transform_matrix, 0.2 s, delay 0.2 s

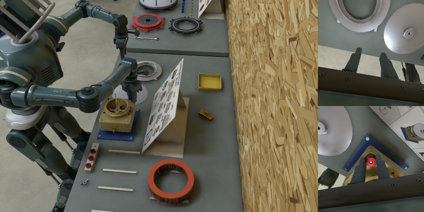R 470 53 935, 0 0 -100, 77 -64 0, 24. L 373 361 982, 0 0 -100, 0 -100 0, 43. Base. Camera 743 -1135 2019, -8 72 -68, 99 10 -1
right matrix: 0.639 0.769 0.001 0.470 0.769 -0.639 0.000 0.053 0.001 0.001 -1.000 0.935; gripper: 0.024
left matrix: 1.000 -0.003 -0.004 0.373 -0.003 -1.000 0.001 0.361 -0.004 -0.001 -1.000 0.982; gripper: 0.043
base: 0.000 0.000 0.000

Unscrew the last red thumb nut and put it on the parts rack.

right matrix: 0.615 0.788 0.002 0.469 0.788 -0.615 0.002 0.052 0.003 0.000 -1.000 0.939; gripper: 0.038
left matrix: 1.000 -0.003 -0.003 0.373 -0.003 -1.000 0.001 0.361 -0.003 -0.001 -1.000 0.982
